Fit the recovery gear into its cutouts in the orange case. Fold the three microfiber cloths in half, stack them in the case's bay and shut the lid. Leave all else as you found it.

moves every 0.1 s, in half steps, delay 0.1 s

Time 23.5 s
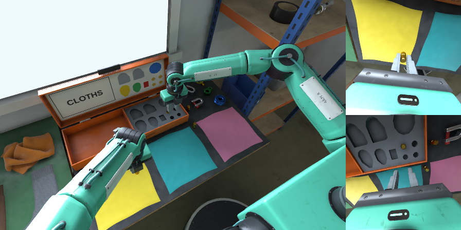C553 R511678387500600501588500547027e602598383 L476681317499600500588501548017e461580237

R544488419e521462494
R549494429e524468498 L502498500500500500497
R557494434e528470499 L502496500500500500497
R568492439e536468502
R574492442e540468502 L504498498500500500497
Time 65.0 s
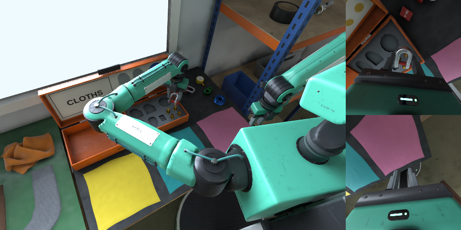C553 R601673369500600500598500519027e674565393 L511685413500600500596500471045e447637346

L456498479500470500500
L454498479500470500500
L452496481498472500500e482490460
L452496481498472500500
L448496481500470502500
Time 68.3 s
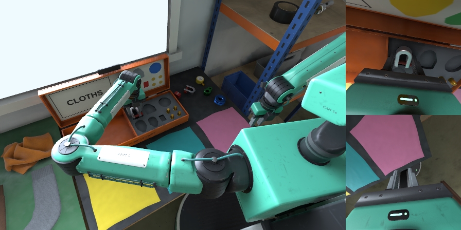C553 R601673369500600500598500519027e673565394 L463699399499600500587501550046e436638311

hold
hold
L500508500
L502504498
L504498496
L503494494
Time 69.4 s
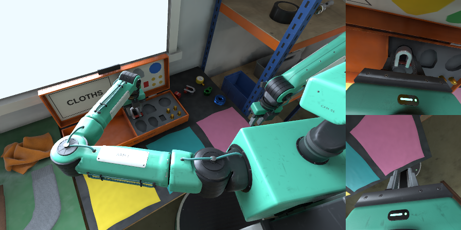C553 R601673369500600500598500519027e674565394 L463699398500600500587500550045e436638310

hold
hold
L502506500
L502508500
L502510500
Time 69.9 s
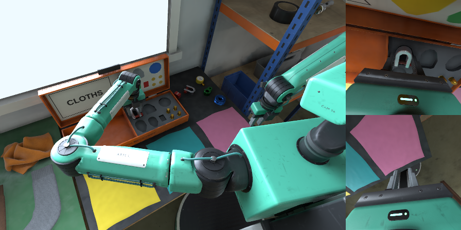C553 R601673369500600500598500519027e674565394 L463700398501600500587500549046e436638310

L502512500
L502512500
L502510500
hold
hold
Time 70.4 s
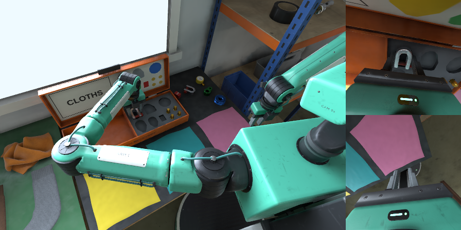C553 R601673369500600500598500519027e674565394 L463701399500600499587500549046e436639311

L502502500
L502500500502498500514
L502498500502498500507
L502500498500500502500
hold
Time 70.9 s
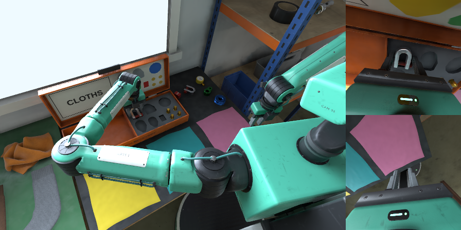C553 R601673370500600500598500519027e674565394 L463701399500600500587500550052e436639310

hold
hold
L502482498
L502466496
L504456496
L508454495
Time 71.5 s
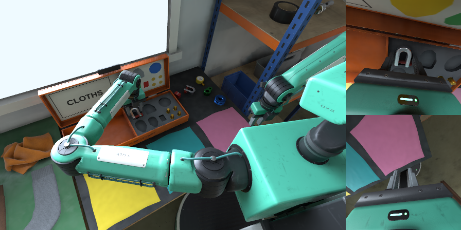C553 R601673370500600500598500519027e674565394 L463698399500600500587500550052e436638310

L518462498500506500500
L528474501500512500505
L541482504500518500500
L551486507500524500500
L561488510500530500500e506494538
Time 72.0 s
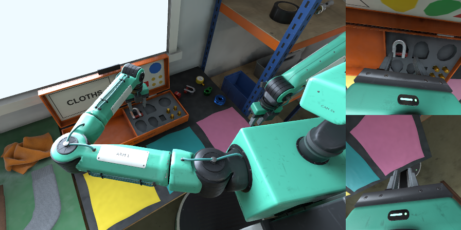C553 R601673369500600500598500519027e674565394 L469689399500600500591500542057e436637312

L566488511500532498500
L568488515500536498500
L568492517500538500500
L566494515500536500500
L560494514500534500500
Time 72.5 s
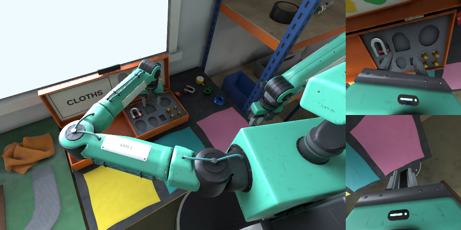C553 R601673369500600500598500519027e674565394 L486687403501600500599499511057e438637324

L554496514502530500500
L550496515502528500504
L550496515500528500500
L550496515500528500497
L546498515500528500500e519494542
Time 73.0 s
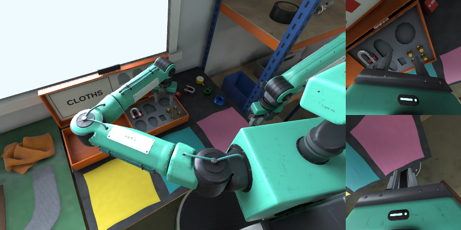C553 R601673369500600500598500519027e673565394 L501686408501600500598499482061e442638335

L544498516500528500500e520496542
L544498514500528500500e520500540
L541500512500528500500e518504534
L541500512500528500500e522506538
L542498514500528500500e522500538
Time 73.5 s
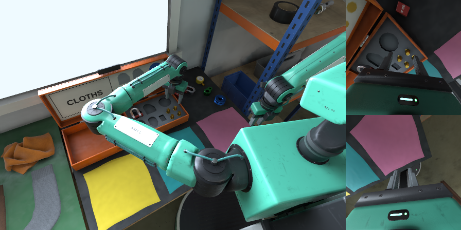C553 R601673369500600500598500519027e673565394 L513687412501600500590499456058e447638346

L538498514500528500500
L538496516502528500500
L536496516502528500500
L534498515500528500504
L534498515500528500500
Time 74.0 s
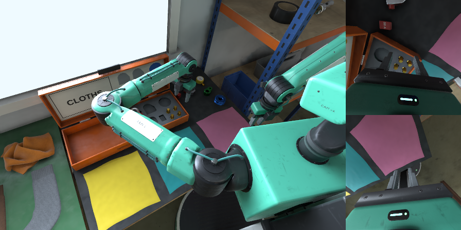C553 R601673369500600500598500519027e674565393 L523686417500600500574500433058e453638355

L532500515500528500500
L530500515500528500497
L530498515500528500500
L530498515500528500500
L530498517500528500500
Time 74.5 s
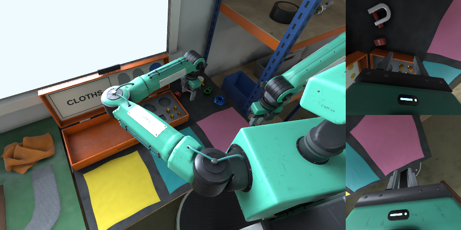C553 R601673370500600500598500519027e674565393 L531687421500600499554499416059e459638363

L530500519502528500500
L528500521502528500500
L526500521500528500505
L524500522500528500500
L520500522500528500497e524498522
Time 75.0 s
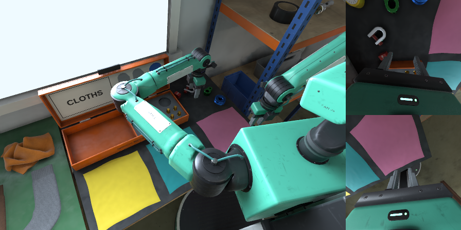C553 R601673369500600500598500519027e674565393 L539687427500600499529499404064e466639370

L519500524502528500500e524494522
L516502522502528500500
L514502521500528500500
L510502521500528500500
L506504519500528500500
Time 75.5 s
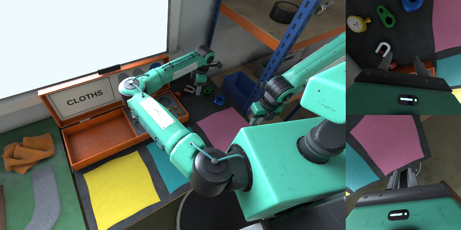C553 R601673369500600500598500519027e673564394 L544688434500600499502499400061e472638375

L500506520502528500500
L497508524502528500500
L489514533500528500500
L482520542500528500500
L479522544502524500500
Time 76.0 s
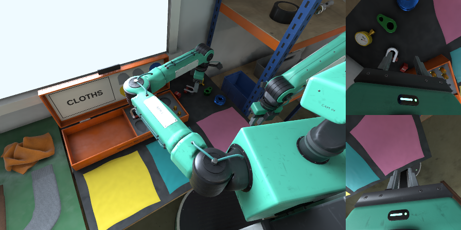C553 R601673369500600500598500519027e673564394 L543690441500600499474499403061e476639378

L480522538502520500500
L485516528500514500500
L490510517500510500500
L497504508
hold
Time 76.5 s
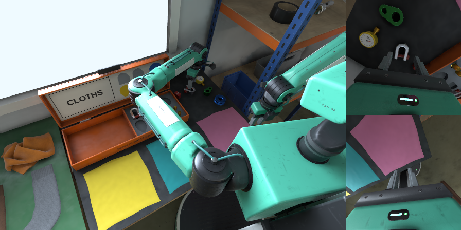C553 R601673370500600500598500519027e673564393 L538696451500600498458499409061e479641380

hold
hold
hold
L500512498502500500503e500500500
L500528498
L500534498500500500495
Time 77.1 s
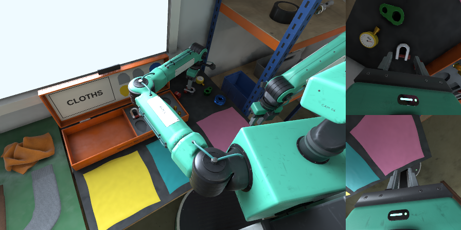C553 R601673370500600500598500519027e673564394 L538697451500600499458499409064e479641380

L500534500500500500493
L502534500
L502530498
L502518498
hold
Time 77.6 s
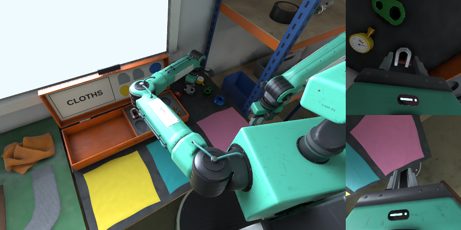C553 R601673370500600500598500519027e673564394 L538707451500600499457500409057e479646380

hold
hold
L500498498502500502494
hold
L502498498500500500500
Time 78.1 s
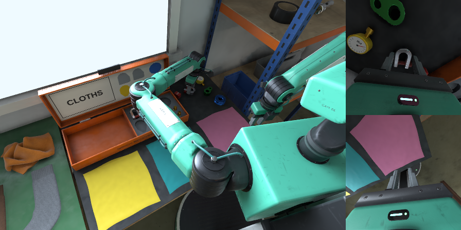C553 R601673370500600500598500519027e673564394 L538708451500600500458500409051e479647380

hold
L500498498500500500492
hold
L500498498500500500492
hold
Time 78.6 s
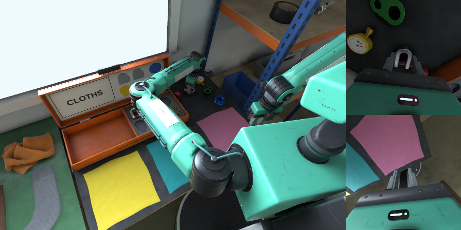C553 R601673370500600500598500519027e673564394 L538708451500600500458500409046e479647380

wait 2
L500484498
L500468498
L502454498
L505446493
L510442481500494500500
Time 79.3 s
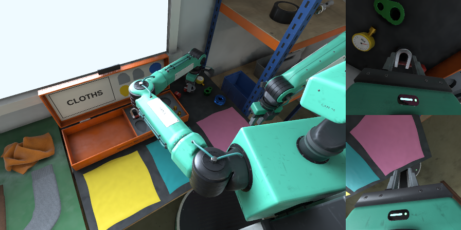C553 R601673370500600500598500519027e673564394 L538703451500600500458500409045e479644380

L516446464500484500500e487472493
L523450449500474500500
L526460441500468500500
L521472450500468500500
L510482465498468500500
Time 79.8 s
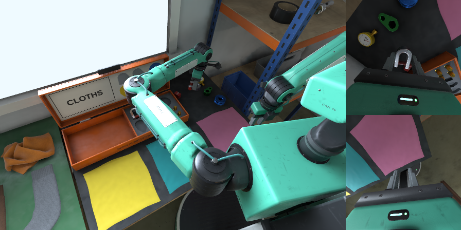C553 R601673369500600500598500519027e673564394 L543689441500600501474501403045e475638378

L503490472498470500500
L497492474500472500500
L491492475500472500500
L487492475500472500500
L485494475500472500500
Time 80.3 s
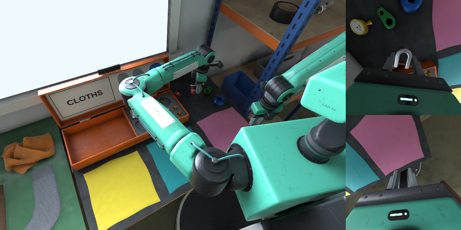C553 R601673370500600500598500519027e673564394 L544687434500600500500500400045e471638375

L483494476500472500500e480494484
Re502506502 L481496476500472500500
L477494476500472500500
L475494476500472500500
L473496477498472500500
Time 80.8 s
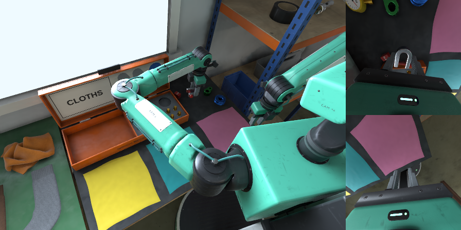C553 R601673370500600500598501519027e673564393 L538686427500600501530501404045e465636369

L476496478498472500500
L476498480500472500500
L476498480500472500500
L474496481500470500500
L474496483500472500500
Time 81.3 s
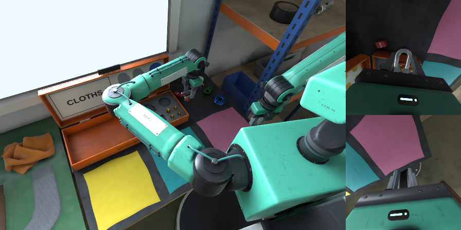C553 R601673370500600500598500519027e673565394 L531686422500600500555500416045e459637363

L474496485500472500500
L472496485498472502500
L470496485500472502500
L470496487500472500500
L472496487500472500500
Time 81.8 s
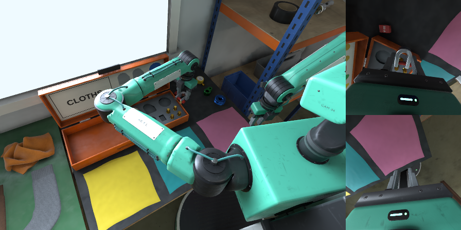C553 R601673370500600500598500519027e673565394 L523685417499600500575500434045e454637356

L470498487500472500500
L470498487500472500500
L468496487500472500500
L469496489500472500500
L471496489500472500500
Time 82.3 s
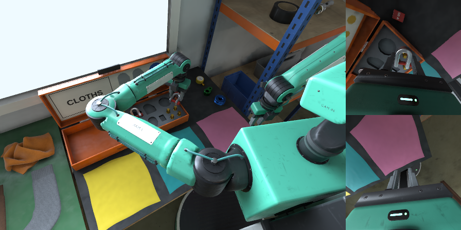C553 R601673370500600500598500519027e673565394 L514685414500600500590500457045e449638349

L471498489500472502500
L468498487500472502500
L468496487500472500500
L468494487500472500500e487492475
L467496489500470500500
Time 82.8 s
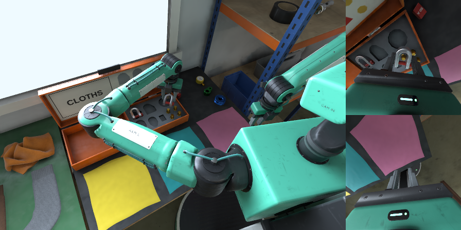C553 R601673369500600500598500519027e673565394 L505685412500600500599500483045e445638341

L465496490500468500500
L461498492500468500500
L457500492500466500500
L455502493500464500500
L455504493500464500500
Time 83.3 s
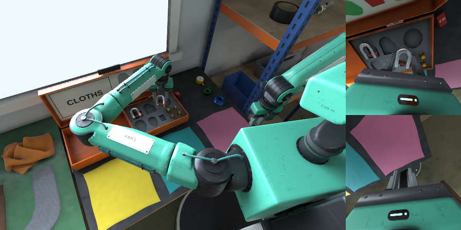C553 R601673369500600500598500519027e674565394 L494686409500600500599500514045e441637333

L455504495500464500500
L459504496500468502500
L466506498500474502500
L474508497500480500500
L484512498500486500500
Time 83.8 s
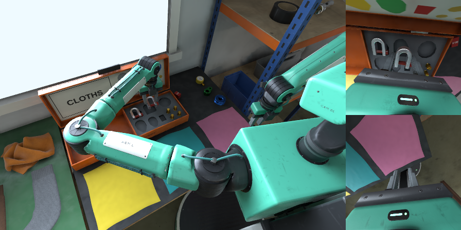C553 R601673369500600500598500519027e674565394 L482688408500600500590500544045e439638326

L494522499
L500532498500498500500
L500530498e500502500
L500522498
L502510500
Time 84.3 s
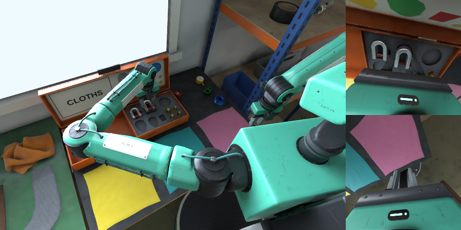C553 R601673370500600500598500519027e674565394 L479695408500600499587500550045e439639325

hold
hold
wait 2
L504498500
hold
hold
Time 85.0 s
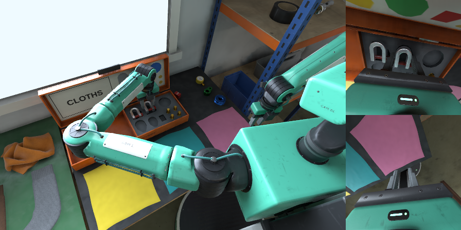C553 R601673369500600500598500519027e674565393 L479697409500600500587500550045e439639325

L504500498
L504504498
L502508500
L502508500
L502508498
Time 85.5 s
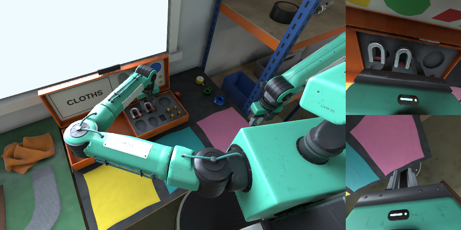C553 R601673369500600500598500519027e674565394 L479699409500600499587500550045e439640325

L502506498
hold
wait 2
L502496500500500500515
L502496500500500500507
hold
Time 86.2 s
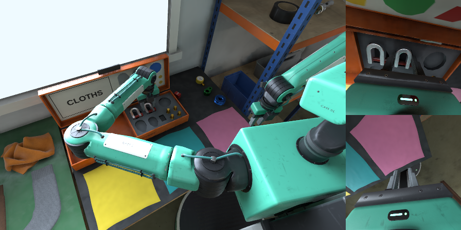C553 R601673369500600500598500519027e674565394 L479700409500600500587500550047e439640325

hold
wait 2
L504482498
L504466498
L504458496
L506456495500500500503
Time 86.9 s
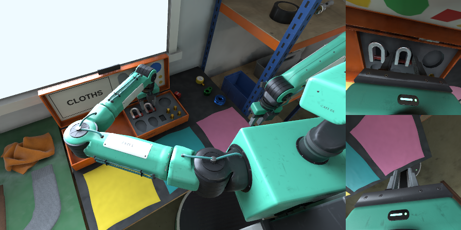C553 R601673369500600500598500519027e674565394 L479697409501600500587500550052e439640325

L521466504502496502500
L540478514504492504492
L561484528507488505500
L574486536509484507500
L579490540511484509495e530498571
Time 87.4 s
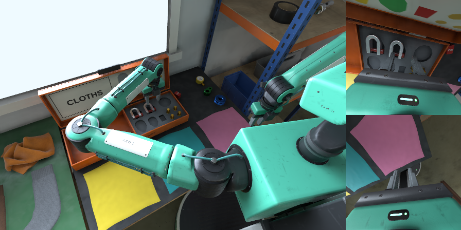C553 R601673369500600500598500519027e674565394 L487689412498600503584500555047e440638331

L576494538511482507492e531496569
L570496537511480507500
L560498538509480507500
L557498546507478507500
L556500550507478507496
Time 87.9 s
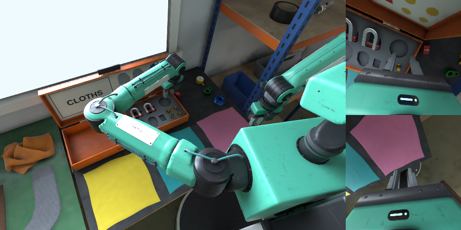C553 R601673369500600500598500519027e673565394 L507688423489599511572500569039e449638349

L548502551507482507500
L539506548505486506500
L526516539
L515524531e520506522
L506524521502500500500
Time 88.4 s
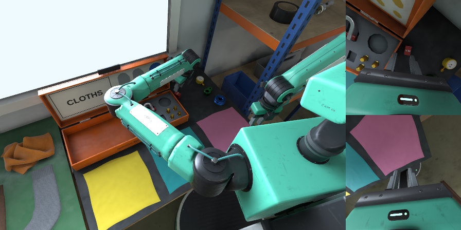C553 R601673370500600500598500519027e673564394 L518690437482598512561501579035e461640365

L502518516
L501510508
hold
hold
hold
hold
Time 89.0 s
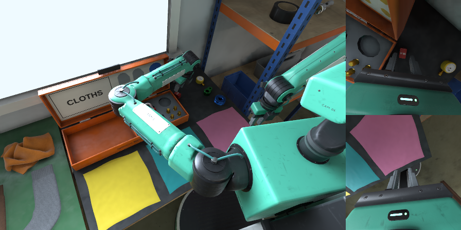C553 R601673369500600500598500519027e673564394 L519695441483598513561500579035e463641367

L500508498500500500503
L500518498500500500496
L500526498
L502532498
L502536500
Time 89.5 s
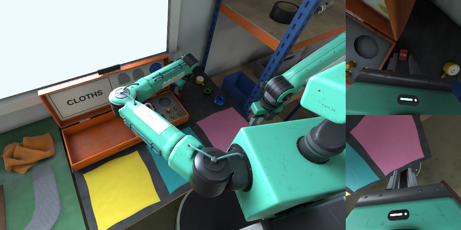C553 R601673369500600500598500519027e673564394 L519700440483598513561500579031e463643367

L502534500
L502528498
L504518498
hold
L502500498
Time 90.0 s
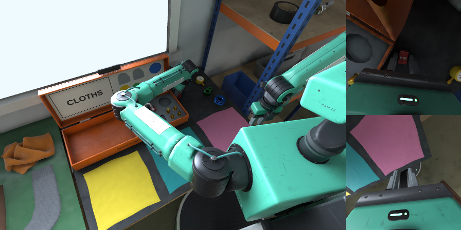C553 R601673370500600500598500519027e673564394 L519708441483598513561500579031e464647367

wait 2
L500498498500500500496
hold
L502498498500500500494
L502498498502500500494
L502498498502500500494
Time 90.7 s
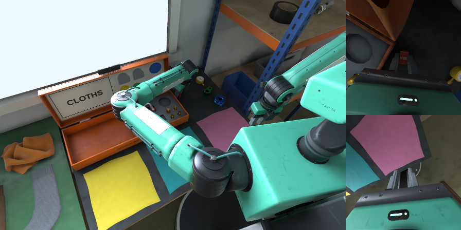C553 R601673369500600500598500519027e673564394 L519708441483598513561500579024e464648367

L502498498500500500500
L502498500500500500494
hold
L500498498500500500500
L500498498
hold
L502490498
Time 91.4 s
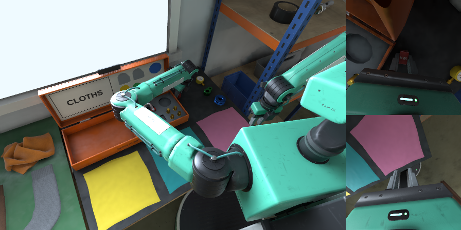C553 R601673370500600500598500519027e673564394 L519708441483598513561500579023e464648366

L502478500
L502464500e500482504
L504450498e501472506
L504442496
L501444492
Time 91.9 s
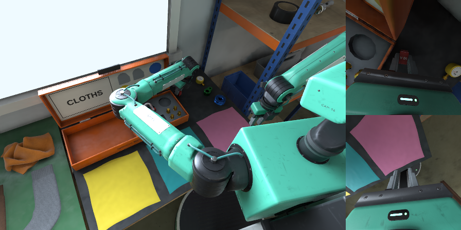C553 R601673370500600500598500519027e673565394 L519701441483598513561500579023e463644367

L494448481500504500500
L488452461500510500500
L480458448500514500500
L476470440500516500500
L473482438498516500500
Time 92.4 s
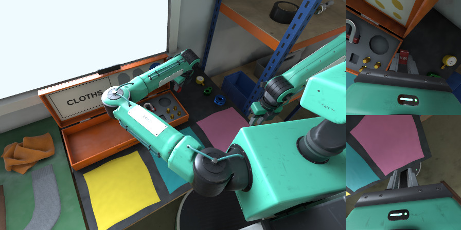C553 R601673370500600500598500519027e673565394 L516687433484598515566499575023e458638361

L472492441498514500500e462492448
L468496441500514500500
L465496439500514500500
L465500439498514500500
L465500439498514500500
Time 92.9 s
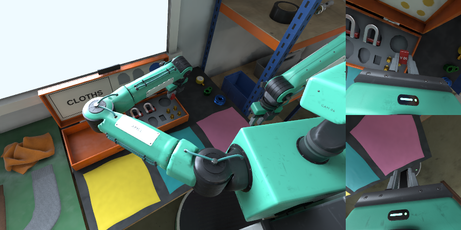C553 R601673370500600500598500519027e674565394 L508685417486598517576499565023e447637345

L469500439500512500500
L478502440500512500500
L485510437500514500500
L491522437500514500500
L495530450498510500500
